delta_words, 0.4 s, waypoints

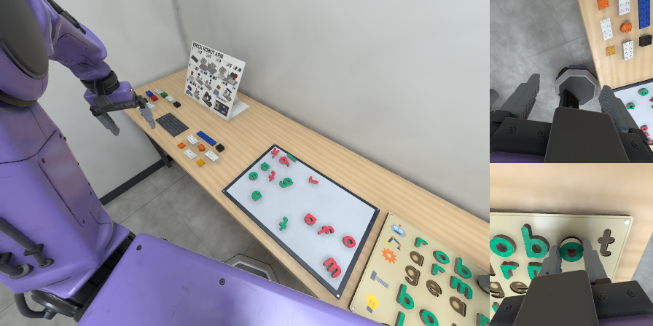R 705 575 -11, 0 100 0, 86 0 -51, 36. L -337 336 382, 0 100 0, 96 0 29, 94. Base. Camera 604, 0 81 59, 100 0 0

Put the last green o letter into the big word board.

R down 11 near 1 close 8 L right 0 B500500500
